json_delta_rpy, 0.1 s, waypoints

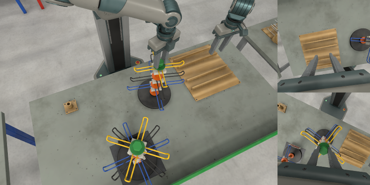R 554 30 295, 0 0 -100, -26 96 0, 34. L 556 370 232, 0 -1 -100, -5 -100 1, 50. Base. Camera 975 -266 944, -43 20 -88, 40 92 1

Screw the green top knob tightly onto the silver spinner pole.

{"right": {"position": {"x": 0.2, "y": -0.1, "z": -1.7}, "rotation": {"roll": 0.3, "pitch": -0.3, "yaw": -46.7}, "grip": 0.22}, "left": {"position": {"x": 0.5, "y": -0.3, "z": -0.1}}, "base": {"forward": 0.3, "left": -0.3, "turn_left": 0.0}}
